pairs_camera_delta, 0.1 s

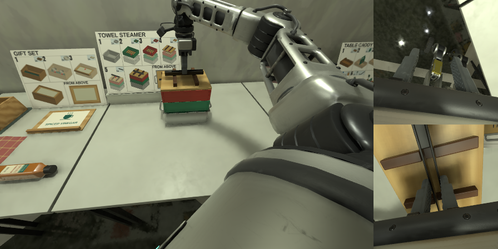R -10 -237 540, 0 69 72, -9 -72 69, 17. L -390 178 142, 0 69 72, 60 -58 55, 55. Base. Head -40 46. Camera 459, 0 -70 -72

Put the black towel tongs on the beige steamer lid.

R: position x=+0 y=+7 z=+7 rotation rx=-0.6 ry=-0.1 rz=-0.1 grip=-6 | L: position x=+0 y=+0 z=+1 rotation rx=-0.1 ry=+0.0 rz=+0.0 | base forward=+0 left=+0 turn_left=+0.0
